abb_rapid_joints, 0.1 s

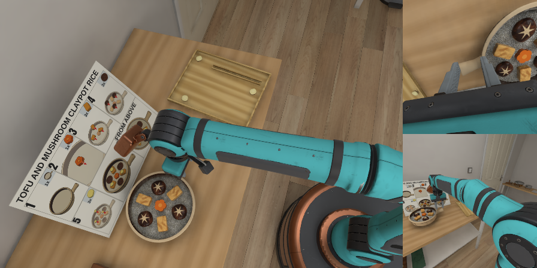R joints 2 3 94 1 82 6, 694 -20 116, 0 1 -100, 15 99 1, 39. Camera 528 192 898, 17 -37 -91, -97 -25 -8
MoveAbsJ [2.0,3.5,94.2,0.6,82.3,6.5], vmax, fine, tool0;
g_MoveTo 39.3;

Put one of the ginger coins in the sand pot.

MoveAbsJ [8.0,4.7,92.8,0.1,82.5,3.1], vmax, fine, tool0;
g_MoveTo 36.3;
